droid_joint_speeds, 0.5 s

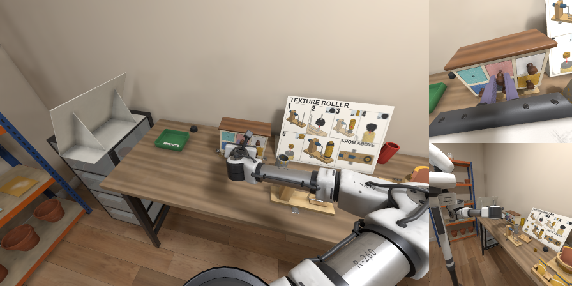R joints 62 100 -107 130 11 -66 -77, 808 -11 138, 94 -5 -34, -6 -100 0, 18. Torso joints 643. Base. Camera 253 14 604, 75 12 -65, 16 -99 0

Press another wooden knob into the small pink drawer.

[-0.02, -0.01, 0.00, -0.05, -0.01, 0.01, 0.00, 1.00, 0.000, 0.000, 0.000, 0.000]
